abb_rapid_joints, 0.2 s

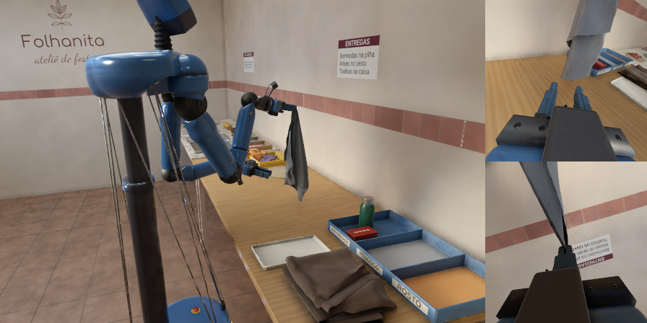R joints -37 28 128 -30 -82 -162, 588 33 513, 97 11 -22, -9 99 10, 2. L joints 15 -14 109 71 -57 -75, 508 150 170, 76 -61 -23, -63 -78 0, 35. Torso joints 727. Base. Camera -116 -1397 720, 29 92 -28, 95 -31 -4
T_ROB_R: MoveAbsJ [-37.5,28.0,127.6,-30.5,-81.7,-161.8], vmax, fine, tool0;
T_ROB_R: g_MoveTo 1.8;
T_ROB_L: MoveAbsJ [15.3,-13.8,108.7,71.0,-56.9,-75.0], vmax, fine, tool0;
T_ROB_L: g_MoveTo 34.7;
Set_torso [727.4];
Set_base [0.0,0.0,0.0];

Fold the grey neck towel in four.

T_ROB_R: MoveAbsJ [-38.2,29.3,126.1,-33.1,-83.4,-154.4], vmax, fine, tool0;
T_ROB_R: g_MoveTo 0.3;
Set_base [0.0,-0.1,0.0];
